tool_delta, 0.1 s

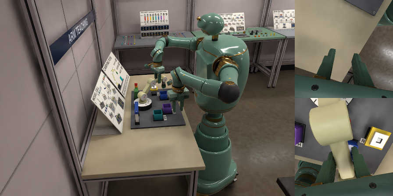R 46 698 1473, 0 100 -1, -55 1 84, 29. L 142 677 1044, 1 100 0, 97 -1 26, 33. Base. Camera 1727, -2 50 87, 100 5 0

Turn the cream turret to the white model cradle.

R501504499500500497500 L500500500 B500500500
